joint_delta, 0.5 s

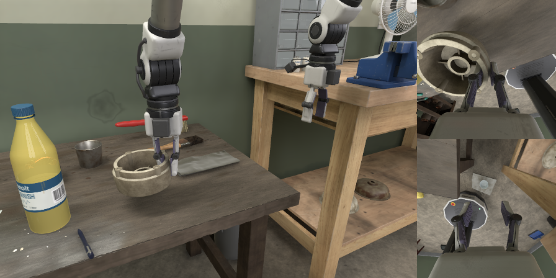R joints 127 -15 91 16 -35 -16, 589 -141 165, 0 0 -100, 26 -97 0, 60. L joints 118 5 89 -3 -29 -29, 594 283 97, -1 -2 -100, -45 -89 2, 14. Torso joints 568. Camera 58 449 386, 83 -41 -37, -44 -90 0

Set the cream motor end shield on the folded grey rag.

R501499502502502499500 L449349349594410457486
